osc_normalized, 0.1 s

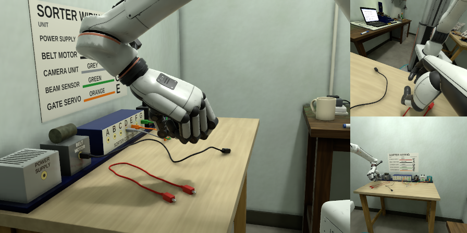R 417 -283 93, -16 -36 -92, -92 40 0, 10, tips 25 44 154, 25 89 157, 9 61 105, -14 57 94, -31 55 84. Base. Camera 512 452 303, -9 -97 -20, -99 10 -3

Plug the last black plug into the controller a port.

[-0.083, -0.119, -0.026, 0.003, 0.012, -0.135, 0.86, 0.000, 0.000, 0.000, 0.000, 0.000, 0.000, 0.000, 0.000, 0.000, 0.000, 0.000, 0.000, 0.000, 0.000, 0.000, 0.000, 0.000, 0.000]
